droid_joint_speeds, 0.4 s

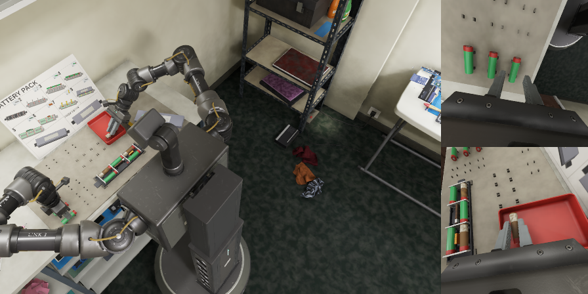R joints 94 36 -107 96 -32 18 75, 576 -86 908, 7 70 -71, 99 -11 -1, 16. L joints 119 47 -119 132 -71 9 80, 410 306 925, 0 0 -100, -100 3 0, 38. Torso joints 672. Base. Camera -391 322 2172, 33 -43 -84, -79 -61 0

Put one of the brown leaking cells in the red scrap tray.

[-0.03, -0.01, -0.02, -0.02, 0.03, -0.01, -0.02, 0.89, 0.00, 0.00, 0.00, -0.01, 0.00, 0.00, 0.00, 0.65, -0.001, 0.000, 0.000, 0.000]
